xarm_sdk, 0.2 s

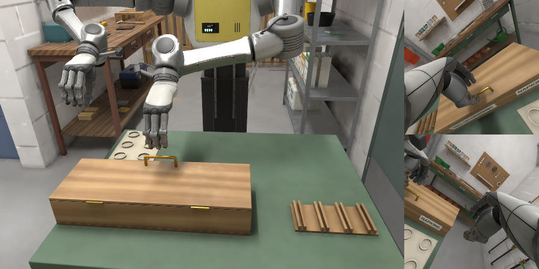R 624 -371 213, 42 0 -91, 91 0 42, 40, tips 14 23 135, 25 79 136, 7 79 135, -12 79 131. L 734 -133 156, 14 0 -99, -99 0 -14, 31, tips 15 -27 134, 25 -74 135, 7 -75 135, -11 -75 132. Base. Camera 1416 73 539, -88 -12 -47, -11 99 -3
right.set_servo_cartesian([623.9, -370.9, 213.0, 154.9, -0.1, 90.1])
right.set_gripper_position(324)
right.move_thumb(14.0, 22.9, 134.5)
right.move_index(24.8, 78.6, 135.7)
right.move_middle(6.9, 78.6, 135.5)
right.move_ring(-11.8, 79.4, 131.5)
left.set_servo_cartesian([733.6, -133.4, 155.6, -172.1, -0.1, -90.1])
left.set_gripper_position(258)
left.move_thumb(14.7, -26.9, 134.4)
left.move_index(24.8, -74.3, 135.3)
left.move_middle(6.9, -74.8, 135.5)
left.move_ring(-10.9, -75.3, 131.6)
base.move(0.0, 0.0, 0.0)

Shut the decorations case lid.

right.set_servo_cartesian([623.8, -371.0, 213.1, 154.8, -0.1, 90.1])
right.set_gripper_position(325)
right.move_thumb(14.4, 23.4, 134.6)
right.move_index(24.8, 78.2, 135.7)
right.move_middle(6.9, 78.7, 135.4)
right.move_ring(-11.8, 79.0, 131.4)
left.set_servo_cartesian([725.8, -122.7, 168.4, -172.1, 0.0, -90.6])
left.set_gripper_position(304)
left.move_thumb(13.7, -22.9, 134.4)
left.move_index(24.8, -78.3, 135.3)
left.move_middle(6.9, -78.8, 135.5)
left.move_ring(-10.9, -79.3, 131.6)
